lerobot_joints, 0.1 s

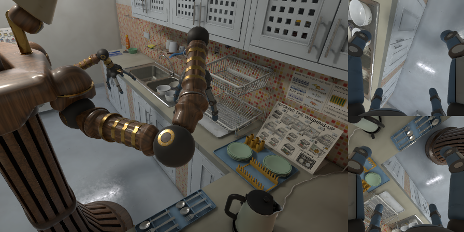R joints 85 94 -59 117 110 -115 -52, 473 -485 523, 0 0 -100, 0 100 0, 195, tips 0 -110 179, 109 0 179, 0 109 179, -109 0 179. L joints 75 64 -74 118 59 -95 83, 673 437 281, 41 0 -91, -57 -78 -25, 195, tips 0 110 179, 110 0 179, 0 -110 179, -110 0 179. Torso joints 406. Base. Camera -134 -980 980, 59 60 -54, 71 -70 0
{"right_j1.pos": 84.8, "right_j2.pos": 94.3, "right_j3.pos": -58.6, "right_j4.pos": 117.1, "right_j5.pos": 109.7, "right_j6.pos": -115.2, "right_j7.pos": -52.0, "right_grip.pos": 100, "right_thumb_x.pos": 0.0, "right_thumb_y.pos": -109.6, "right_thumb_z.pos": 178.9, "right_index_x.pos": 109.4, "right_index_y.pos": -0.1, "right_index_z.pos": 179.0, "right_middle_x.pos": 0.0, "right_middle_y.pos": 109.4, "right_middle_z.pos": 179.0, "right_ring_x.pos": -109.4, "right_ring_y.pos": -0.1, "right_ring_z.pos": 179.0, "left_j1.pos": 75.3, "left_j2.pos": 63.6, "left_j3.pos": -73.7, "left_j4.pos": 118.3, "left_j5.pos": 58.9, "left_j6.pos": -95.0, "left_j7.pos": 82.8, "left_grip.pos": 100, "left_thumb_x.pos": 0.0, "left_thumb_y.pos": 109.7, "left_thumb_z.pos": 178.8, "left_index_x.pos": 109.8, "left_index_y.pos": 0.0, "left_index_z.pos": 178.8, "left_middle_x.pos": 0.0, "left_middle_y.pos": -109.8, "left_middle_z.pos": 178.8, "left_ring_x.pos": -109.8, "left_ring_y.pos": 0.0, "left_ring_z.pos": 178.8, "t1.pos": 405.8, "forward.pos": 0.0, "left.pos": 0.0, "turn_left.pos": 0.0}

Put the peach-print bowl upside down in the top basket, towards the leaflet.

{"right_j1.pos": 84.8, "right_j2.pos": 94.5, "right_j3.pos": -58.5, "right_j4.pos": 117.0, "right_j5.pos": 109.8, "right_j6.pos": -115.3, "right_j7.pos": -52.0, "right_grip.pos": 100, "right_thumb_x.pos": 0.0, "right_thumb_y.pos": -109.6, "right_thumb_z.pos": 178.9, "right_index_x.pos": 109.3, "right_index_y.pos": -0.1, "right_index_z.pos": 179.0, "right_middle_x.pos": 0.0, "right_middle_y.pos": 109.3, "right_middle_z.pos": 179.0, "right_ring_x.pos": -109.3, "right_ring_y.pos": -0.1, "right_ring_z.pos": 179.0, "left_j1.pos": 75.4, "left_j2.pos": 65.3, "left_j3.pos": -77.3, "left_j4.pos": 117.6, "left_j5.pos": 61.7, "left_j6.pos": -95.0, "left_j7.pos": 86.0, "left_grip.pos": 100, "left_thumb_x.pos": 0.0, "left_thumb_y.pos": 109.8, "left_thumb_z.pos": 178.8, "left_index_x.pos": 109.9, "left_index_y.pos": 0.0, "left_index_z.pos": 178.8, "left_middle_x.pos": 0.0, "left_middle_y.pos": -109.9, "left_middle_z.pos": 178.8, "left_ring_x.pos": -109.9, "left_ring_y.pos": 0.0, "left_ring_z.pos": 178.8, "t1.pos": 404.1, "forward.pos": 0.0, "left.pos": 0.0, "turn_left.pos": 0.0}
